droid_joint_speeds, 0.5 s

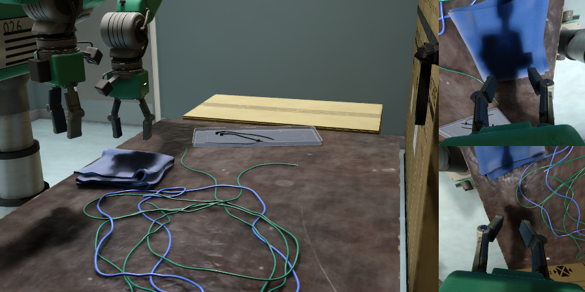R joints 134 48 46 134 -74 -66 7, 352 -264 148, -1 0 -100, 90 -43 0, 32. L joints 117 -5 59 103 -66 -53 7, 366 -56 78, 0 -1 -100, -100 -6 0, 56. Torso joints 363. Base. Camera 858 -977 396, -29 90 -32, 95 30 -2

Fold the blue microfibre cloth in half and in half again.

[0.00, 0.00, 0.00, 0.00, 0.00, 0.00, 0.00, 0.73, 0.03, 0.07, -0.03, 0.10, -0.03, 0.03, 0.01, 0.52, 0.000, 0.000, 0.000, 0.000]
